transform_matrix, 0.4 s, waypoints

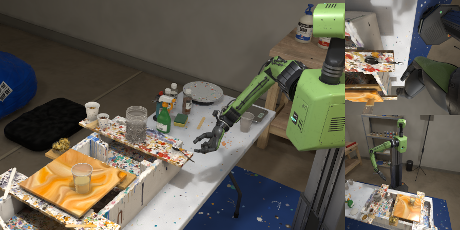R 312 -431 285, 96 28 -2, -10 31 -95, 13, tips 15 27 125, 15 66 126, 6 44 75, -10 40 66. Camera 940 1185 1473, -26 -82 -52, -96 25 8
matrix: 0.256 -0.105 0.961 0.312 -0.911 0.307 0.276 -0.431 -0.324 -0.946 -0.017 0.285; gripper: 0.013; thumb: 0.015 0.027 0.125; index: 0.015 0.066 0.126; middle: 0.006 0.044 0.075; ring: -0.010 0.040 0.066

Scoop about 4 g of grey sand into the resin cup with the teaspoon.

matrix: 0.359 -0.096 0.928 0.286 -0.909 0.192 0.371 -0.438 -0.214 -0.977 -0.018 0.277; thumb: 0.014 0.027 0.124; index: 0.016 0.066 0.125; ring: -0.010 0.040 0.067
